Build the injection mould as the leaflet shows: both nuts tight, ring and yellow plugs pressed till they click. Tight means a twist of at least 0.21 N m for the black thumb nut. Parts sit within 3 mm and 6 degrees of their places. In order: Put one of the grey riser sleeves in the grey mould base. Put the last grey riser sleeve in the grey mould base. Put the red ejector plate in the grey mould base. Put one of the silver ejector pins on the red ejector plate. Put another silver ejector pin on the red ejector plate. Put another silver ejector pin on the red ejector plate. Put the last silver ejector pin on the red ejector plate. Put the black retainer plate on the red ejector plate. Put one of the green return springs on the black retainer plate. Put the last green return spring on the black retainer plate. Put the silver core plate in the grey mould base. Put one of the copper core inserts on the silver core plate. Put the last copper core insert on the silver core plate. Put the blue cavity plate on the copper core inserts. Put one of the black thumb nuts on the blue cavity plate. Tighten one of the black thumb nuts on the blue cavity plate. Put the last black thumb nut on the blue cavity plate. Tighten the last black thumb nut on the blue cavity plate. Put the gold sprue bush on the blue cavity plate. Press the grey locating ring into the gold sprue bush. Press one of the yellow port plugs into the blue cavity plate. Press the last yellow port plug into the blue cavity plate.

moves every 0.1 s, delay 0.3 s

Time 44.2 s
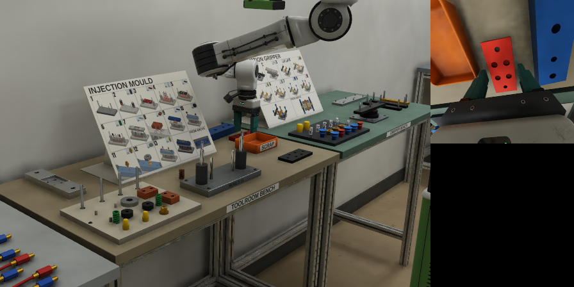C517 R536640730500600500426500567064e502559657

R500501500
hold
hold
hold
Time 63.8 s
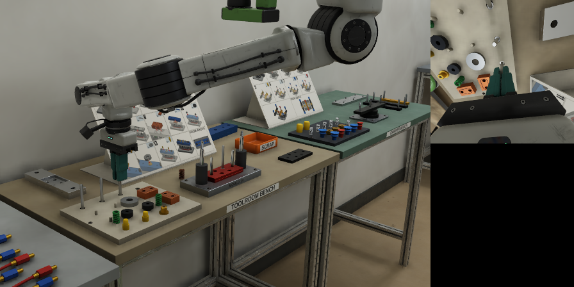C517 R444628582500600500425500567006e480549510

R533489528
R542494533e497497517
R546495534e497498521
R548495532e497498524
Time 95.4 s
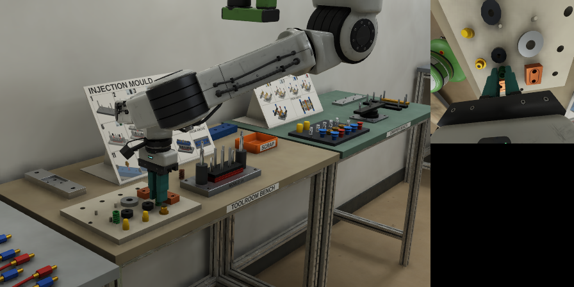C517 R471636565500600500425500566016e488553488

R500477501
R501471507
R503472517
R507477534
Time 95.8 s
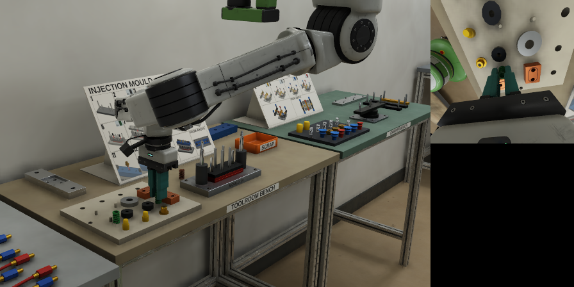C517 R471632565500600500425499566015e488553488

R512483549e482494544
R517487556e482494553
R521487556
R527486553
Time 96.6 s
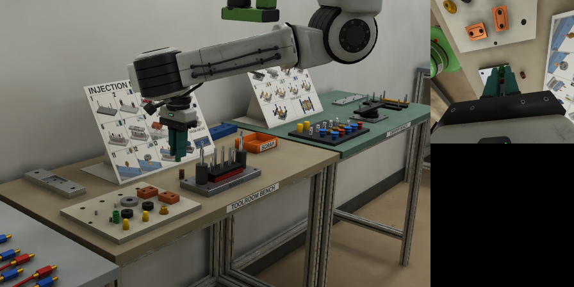C517 R483616600500600500425500566015e478547515

R548487534e505498545
R549489529e507499542
R546492523e508500537
R535503515
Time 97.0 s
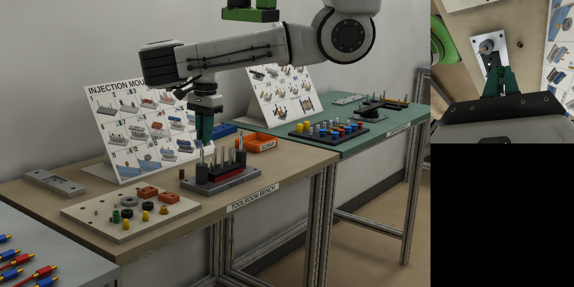C517 R501610618500600500425500566015e478545536

R521514509
R510522504
R503524501
R500515499
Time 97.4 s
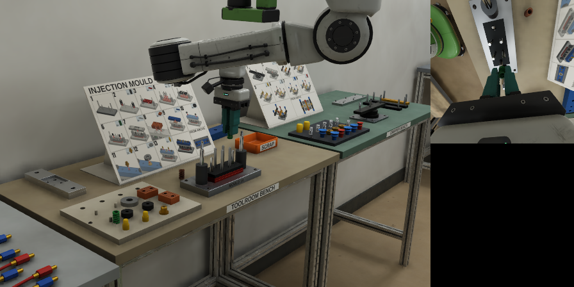C517 R519610626500600500425500566015e481545552

R500505499
hold
hold
R500506500
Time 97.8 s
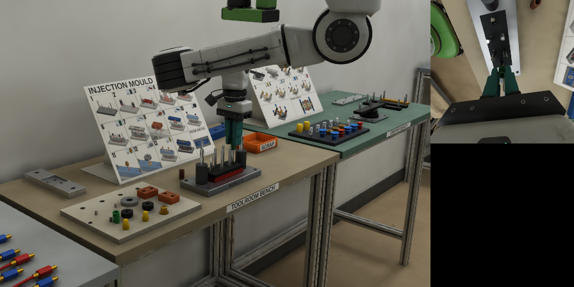C517 R520617627500600500425500566015e483551554

R500512500
R500517500
R500519500e503507501
R500519500
R500515500
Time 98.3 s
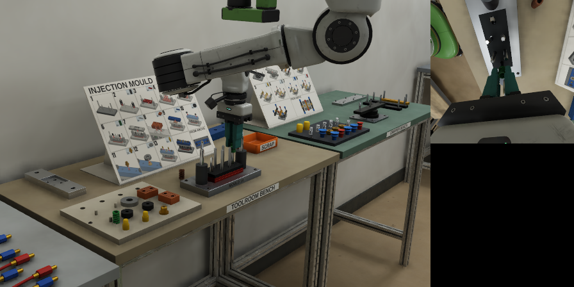C517 R520620627500600500425500566015e483552553

R500508500
hold
hold
R501501500500500500511
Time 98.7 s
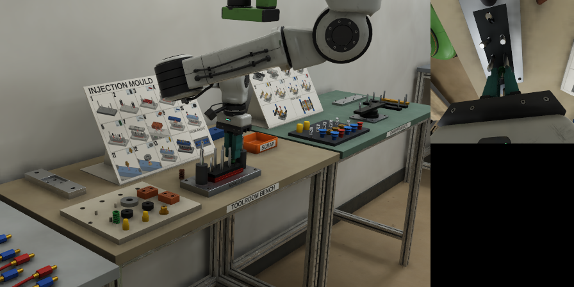C517 R520628627500600500425500566015e485556553

hold
hold
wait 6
R500500499
R500494499
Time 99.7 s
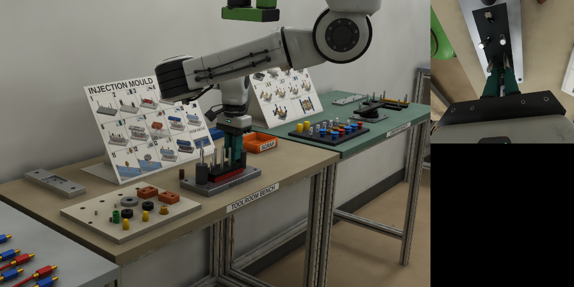C517 R520628627500600500425500566017e485556554

R500484500
R499472500
R498463500
R491466497500500500503e493480496
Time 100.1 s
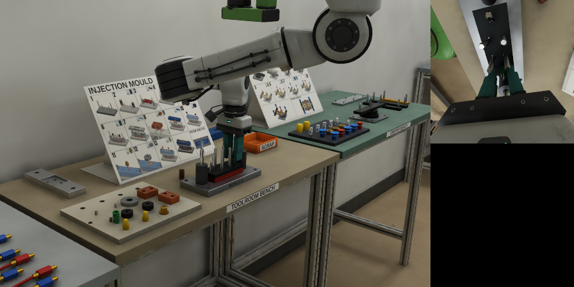C517 R520628627500600500425500566026e485556553

R480478494e492484488
R466491489e492491479
R453500484e492495470
R446505478
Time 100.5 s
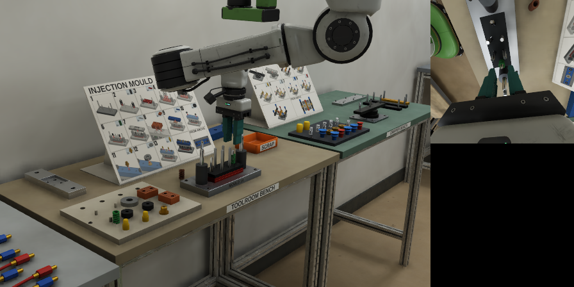C517 R518614627500600500425499566026e482549552

R445506474
R447506470
R449506467e497496464
R452506463
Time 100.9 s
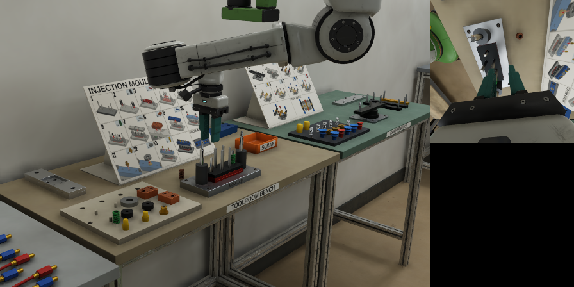C517 R500613620500600500425500566029e479546540

R455506459
R459506456
R462506453e505499461
R467506450e507497459
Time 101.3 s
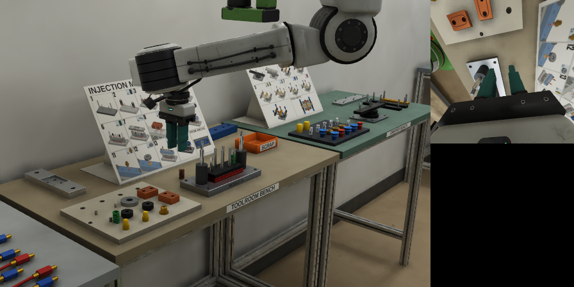C517 R477616606500600500425500566029e477546524

R471506447e509498459
R476506445e512499458
R480506443e515499457
R484506441
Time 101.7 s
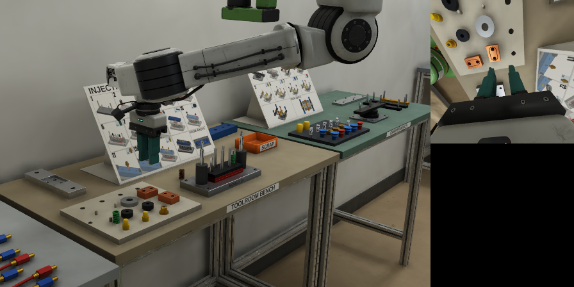C517 R461619586500600500425500566029e480546506

R487506441
R491506445
R495508452
R498513466e513502481
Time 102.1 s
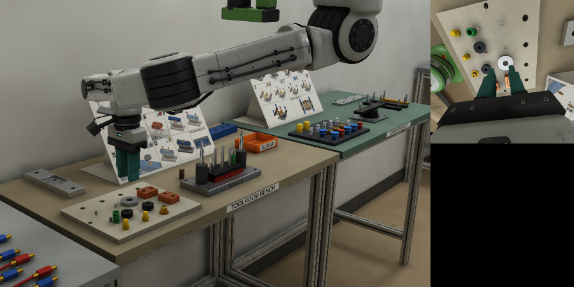C517 R451622561500600501425500566029e486546488

R499519482
R500516494
R501508498
hold
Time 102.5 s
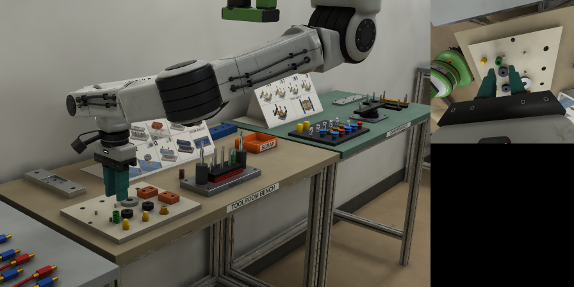C517 R449626541500600501425500566029e494547474

hold
hold
R499509500
R499518500500500500479
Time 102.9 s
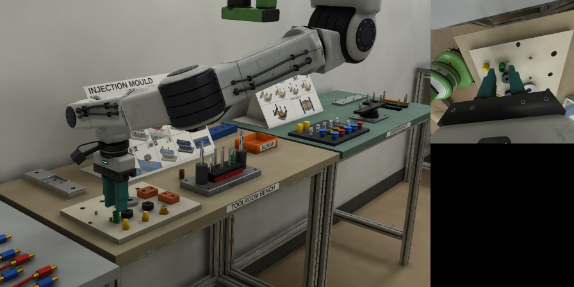C517 R449630539500600500425500566029e495549474

R500515500
R500507500
hold
hold
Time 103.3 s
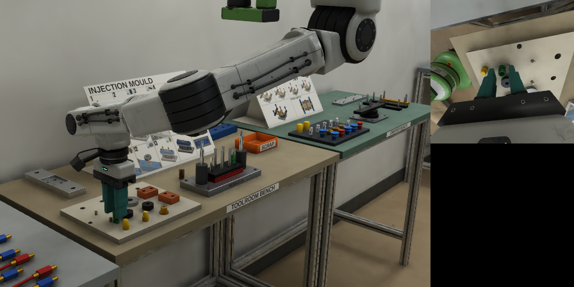C517 R448635539500600500425500566029e495551475

hold
hold
hold
hold
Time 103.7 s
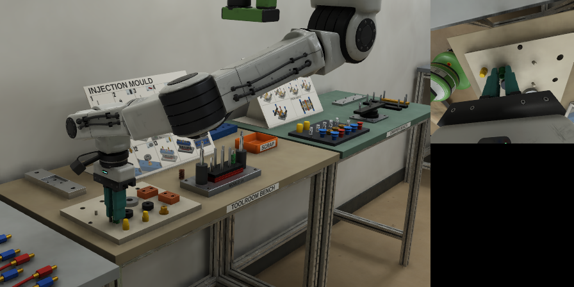C517 R448636539500600500425500566016e495553475

R500489500
R501479502
R506473507
R512473514e494483501
R521476526
R530480537
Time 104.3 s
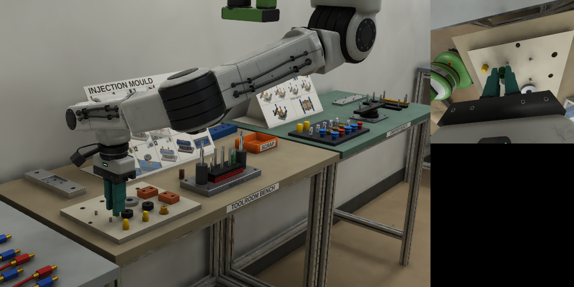C517 R449630540500600500425500566016e495550475

R534482543
R534482543
R534483543e484494527
R534483544e483493531
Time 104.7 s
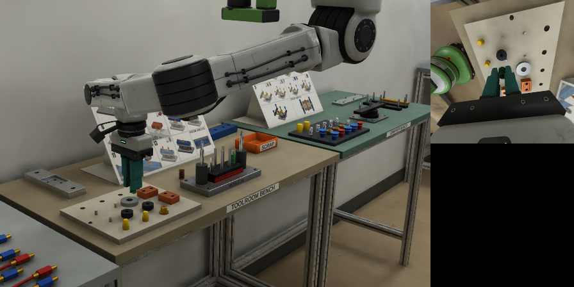C517 R459620552500600500425499566016e492545477

R534482544e483494536
R535482543
R535483543
R535483543
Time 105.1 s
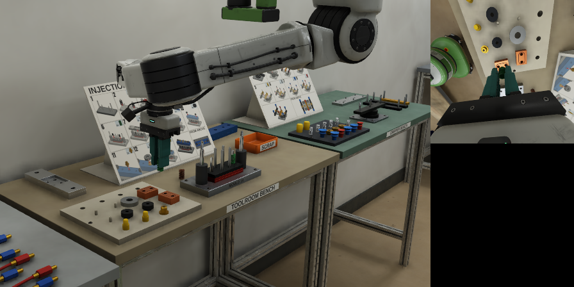C517 R474613571500600500425500566016e485543488

R535483543e489496548
R534483543e491494550
R531484541e494493550
R528487536e497495544
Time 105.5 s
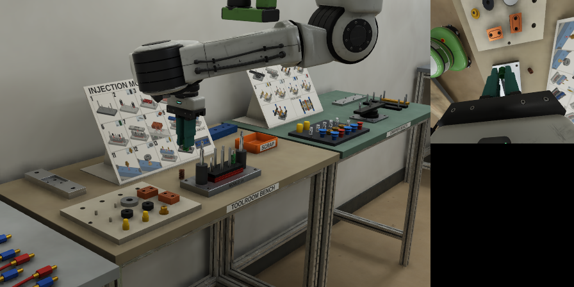C517 R489605590500600500425500566016e479542505

R521498526500500500500
R514511517
R507529508
R502540503
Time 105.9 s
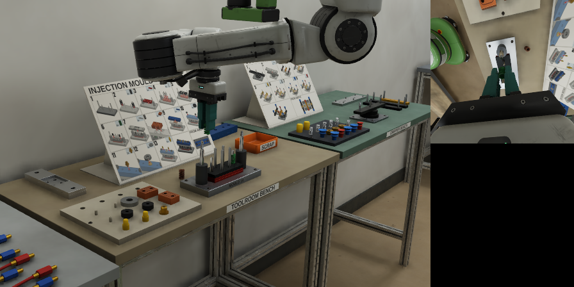C517 R502599606500600500425500566016e476539526

R500537500
R500526499e503512499
R500513499e501504500
R500504500
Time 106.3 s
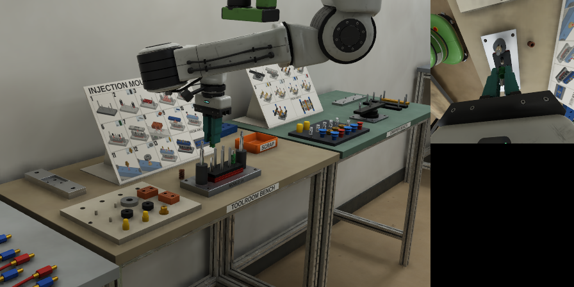C517 R504613610500600500425500566016e478546532

hold
hold
R499501500
R499504500
R499507499
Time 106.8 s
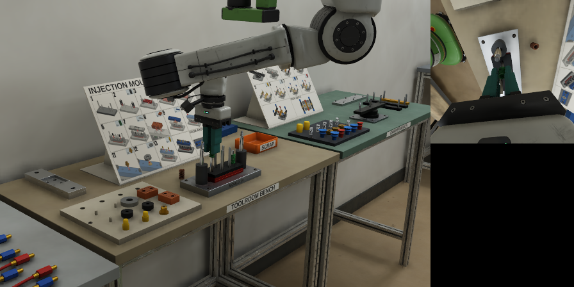C517 R504618609500600500425500566016e478549532

R500510500
R500515500
R500519500
R500518500
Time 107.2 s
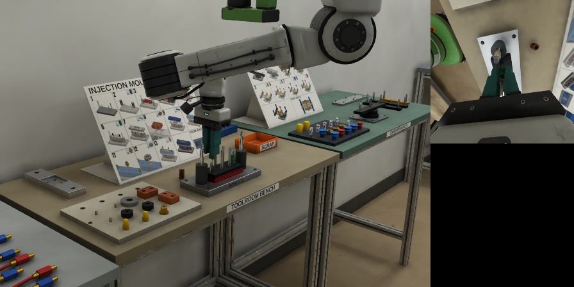C517 R504619609500600500425500566016e479550531

R500513500
R500507500
hold
hold
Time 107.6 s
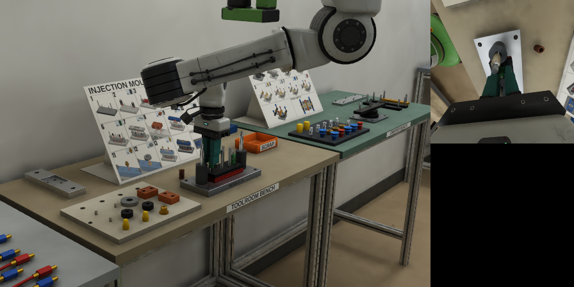C517 R504627609500600500425500566016e480554531

R500501500500500500510
hold
hold
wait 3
R501494500
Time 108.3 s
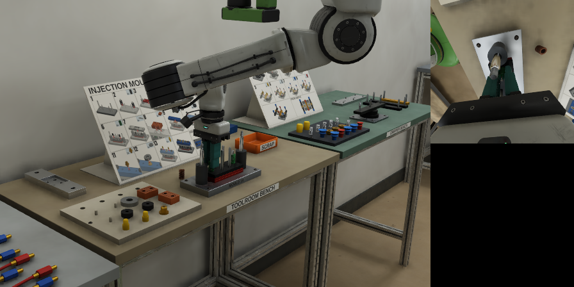C517 R504628609500600500425500566016e480555531

R501484500
R498477502
R494474505e495482504
R486479513500500500540
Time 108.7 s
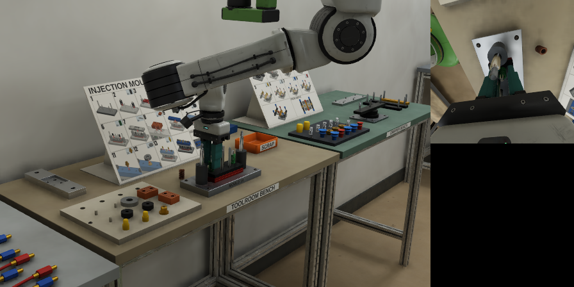C517 R504628609500600500425500566026e480555531

R473489523500500500540
R462498529500500500540
R453502528500500500540
R448502519500500500540e501495515
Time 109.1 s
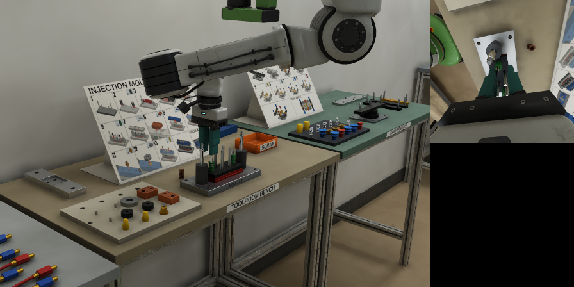C517 R501618612500600500425500566026e479549533

R445503504500500500535
R448503487
R454503470501500501500
R462502459e496498463
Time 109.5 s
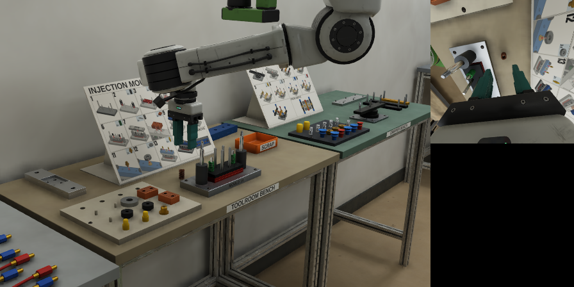C517 R482618623501600499425501566048e479548542

R471502453e497497459
R480502457e499498463
R487501467
R494500481
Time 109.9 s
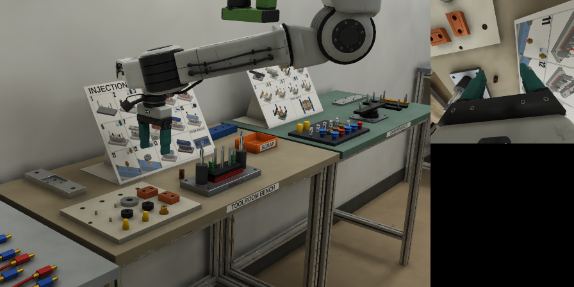C517 R462619612500600500425500566074e478547532

R498500492
hold
R500500500
hold
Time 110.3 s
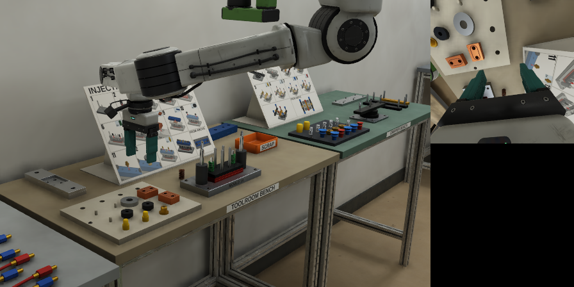C517 R456620598500600500425500566074e478547520

B501501500
B505504500
B510508500
B516512500
B521515499
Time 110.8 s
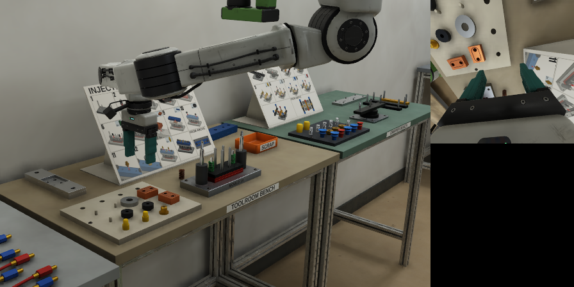C517 R455620598500600500425500566074e478547519

B524518499
B528521500
B532523500
B534525500
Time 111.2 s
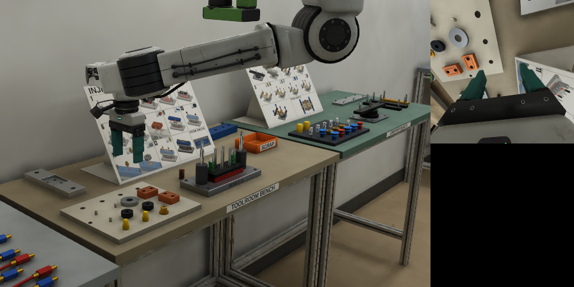C517 R445620599500600500425500566074e469547520

B535526499
B535527499
B535526500
B534525500
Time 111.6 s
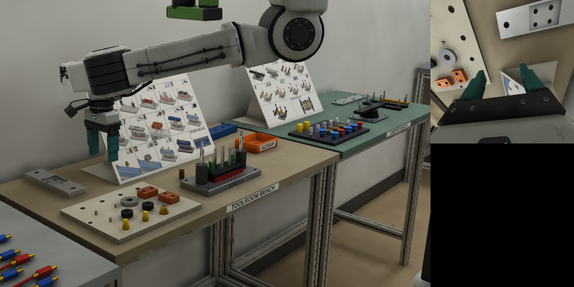C517 R427620600500600500425500566074e452547522

B531523500
B528521499
B525518499
B520515500
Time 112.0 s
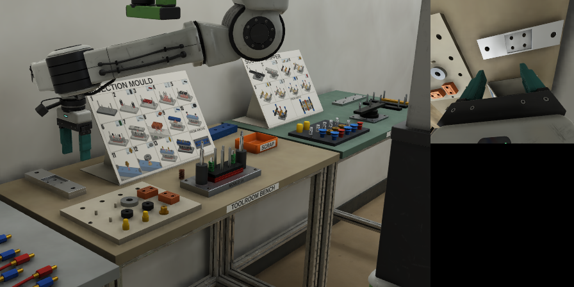C517 R408620602500600500425500567074e433547524

B515511500
B510507500
hold
hold
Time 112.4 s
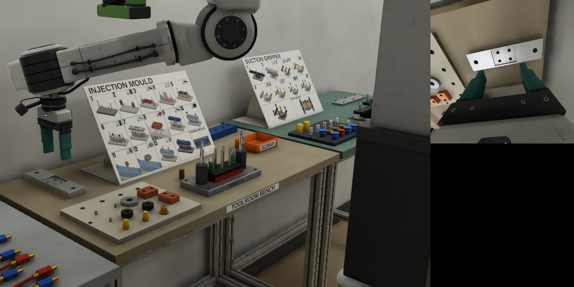C517 R396620604500600500425500567074e419547525

hold
hold
hold
hold
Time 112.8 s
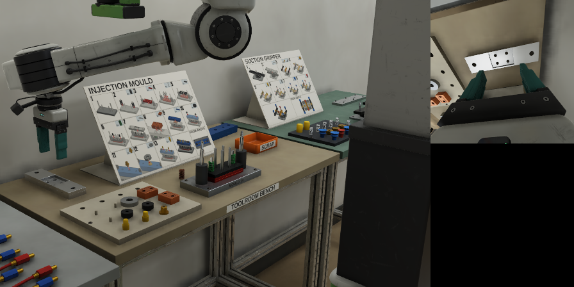C517 R394620604500600500425500567074e416547525

R500501500500508500500
R500503500500518500500
R500506500500528500500
R500507499500534500500
R500508499500537500500e500499500
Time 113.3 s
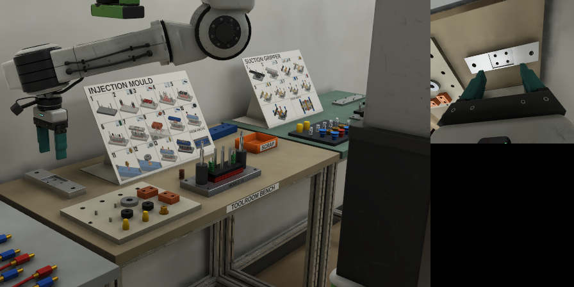C517 R394620604500600500428500570074e416547525

R500508499500538500500e499497502
R500507500500539500500
R500507500500539500500
R500508499500538500500
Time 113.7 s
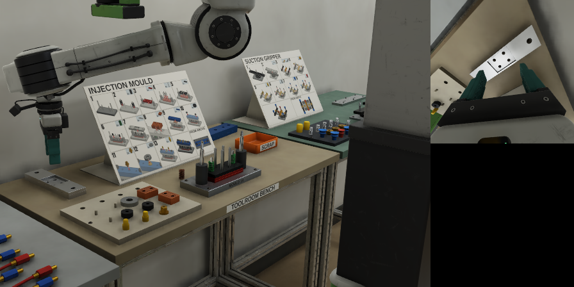C517 R394623604500600500469500595074e417548526

R500509499500537500500
R500511499500534500500e500501502
R500513499500528500500
R500516500500518500500
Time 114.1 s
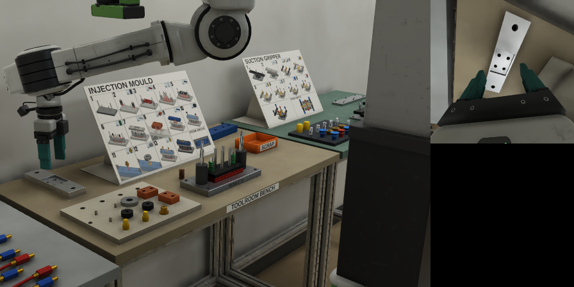C517 R394627603500600500526500597074e417548527

R501518500500510500500
R500512500
hold
R500500500
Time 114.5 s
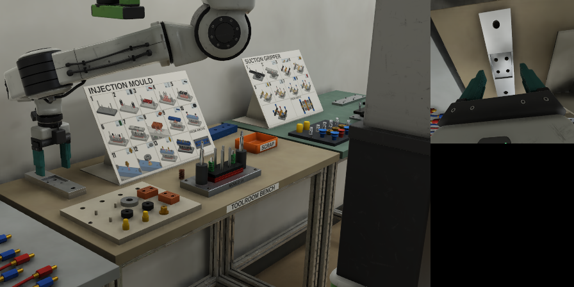C517 R394633603500600500562500578074e417550528

hold
R500501500
R501504500
R501509500
R500512500
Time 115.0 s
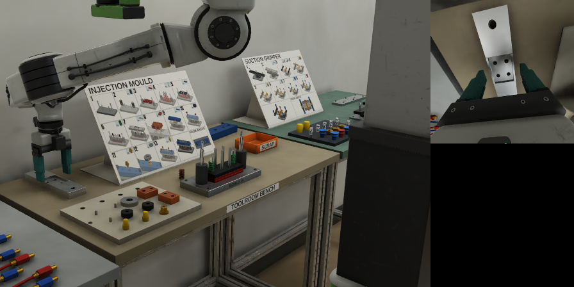C517 R394636603500600500565500576074e417552528

R500512500501500500471
R501509500
R500505500
hold
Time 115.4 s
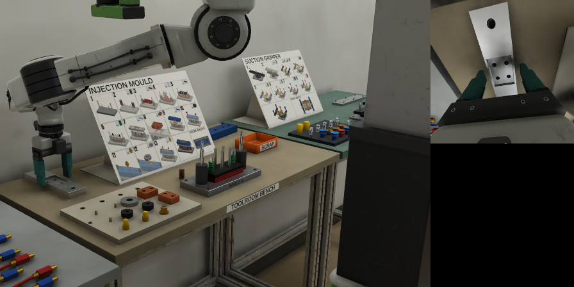C517 R394639603500600500565500576074e418554529

hold
hold
hold
hold
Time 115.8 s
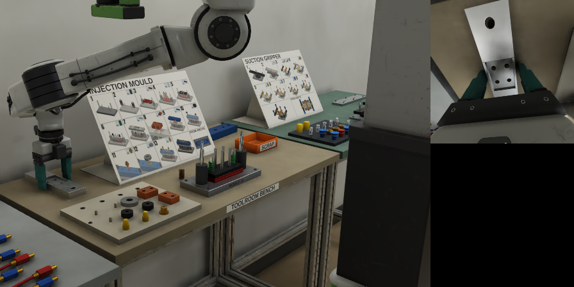C517 R394642603500600501565499576065e419556529

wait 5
R500485500
R500471500e494480496
R500465500500500500500e494477494
R501468500
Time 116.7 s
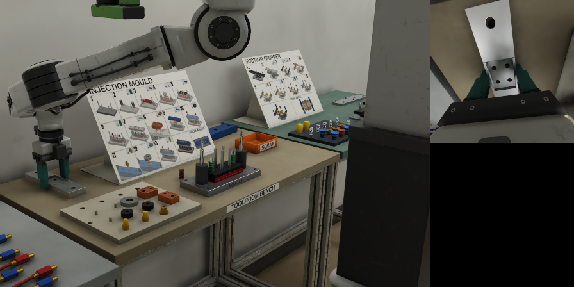C517 R394642603500600501565500576056e419556529

R500480500
hold
hold
hold
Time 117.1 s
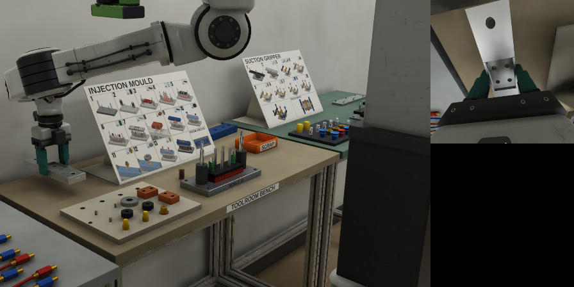C517 R394630603500600500565500576056e417549527

hold
B498498501
B495493504
R501497500 B491488506
